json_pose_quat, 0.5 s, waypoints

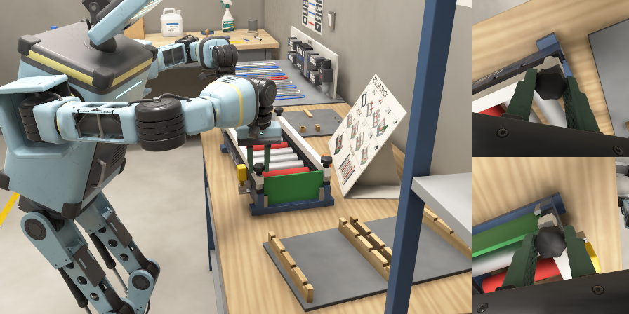R 531 -65 142, 0 0 -100, -96 -28 0, 31. L 344 344 143, 0 0 -100, 24 97 0, 31. Base. Camera 735 -1192 682, -21 89 -41, 98 22 -2
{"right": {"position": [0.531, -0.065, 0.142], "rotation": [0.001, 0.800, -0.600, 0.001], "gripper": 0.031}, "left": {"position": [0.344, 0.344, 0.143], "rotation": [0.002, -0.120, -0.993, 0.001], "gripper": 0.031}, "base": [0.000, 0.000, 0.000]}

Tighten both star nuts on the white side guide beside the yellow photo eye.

{"right": {"position": [0.532, -0.065, 0.143], "rotation": [0.001, 0.798, -0.603, 0.001], "gripper": 0.041}, "left": {"rotation": [0.002, -0.124, -0.992, 0.001], "gripper": 0.041}}
